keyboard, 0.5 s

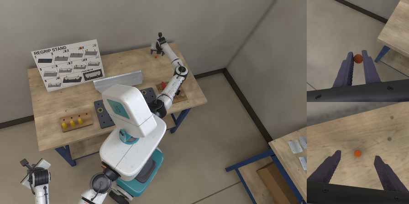R 224 1272 1177, 2 91 42, 100 0 -6, 82. L -461 1174 205, -50 82 28, 50 0 87, 21. Base. Camera 1328, 13 87 48, 99 -15 0

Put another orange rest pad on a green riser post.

R> f36 w15 x44 L> x21
